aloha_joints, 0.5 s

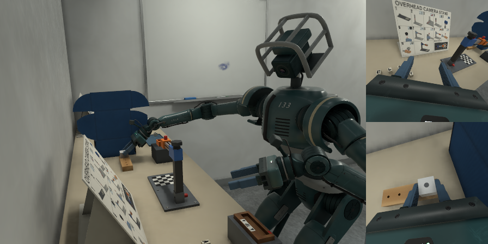R joints 63 65 -69 66 -100 32 1, 641 -530 52, 77 -2 -64, -2 -100 0, 40. L joints -14 55 27 133 -102 47 -9, 442 286 194, 81 -50 -30, -53 -85 0, 65. Torso joints 295. Base. Camera 802 963 526, -30 -93 -22, -95 31 -3
[-0.249, 0.954, 0.463, 2.327, -1.783, 0.819, -0.149, 0.59, 1.096, 1.132, -1.196, 1.145, -1.741, 0.561, 0.018, 0.36, 0.295, 0.000, 0.000, 0.000]

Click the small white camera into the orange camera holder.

[-0.248, 0.955, 0.463, 2.327, -1.784, 0.819, -0.148, 0.59, 1.131, 1.149, -1.186, 1.175, -1.759, 0.610, 0.041, 0.25, 0.295, 0.000, 0.000, 0.000]
